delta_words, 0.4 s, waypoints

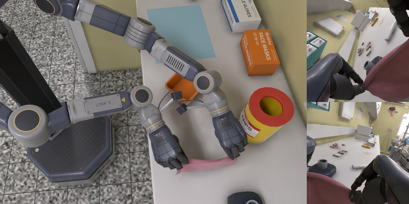R 92 782 225, 54 78 -31, 10 -43 -90, 1, tips 15 27 124, 18 43 122, 7 44 66, -10 42 59, -22 41 54. L 233 784 250, 38 85 -36, -10 43 90, 0, tips 14 -38 126, 17 -52 126, 7 -44 67, -10 -42 59, -22 -41 54. Camera 900, -1 87 49, 100 1 0

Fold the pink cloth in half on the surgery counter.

R left 1 up 10 away 3 tipnear 2 close 1t500501500i500499500m500500500r500500500l501500499 L up 11 away 3 tipnear 2t501489497i501508497m500500500l501500499
